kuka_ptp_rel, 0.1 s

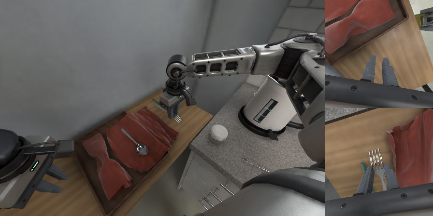R joints 92 49 -102 109 -92 80 37, 419 -202 62, -1 0 -100, -38 93 0, 24. L joints 105 55 -105 140 -87 82 -27, 281 172 113, 0 0 -100, -93 36 0, 16. Torso joints 476. Base. Head -22 45. Camera 115 -31 442, 66 -27 -71, -37 -93 0

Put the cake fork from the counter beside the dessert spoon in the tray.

R: PTP_REL {A1 0.20, A2 -1.81, A3 0.59, A4 0.68, A5 0.47, A6 0.64, A7 2.89}
R: GRIP(0.4)
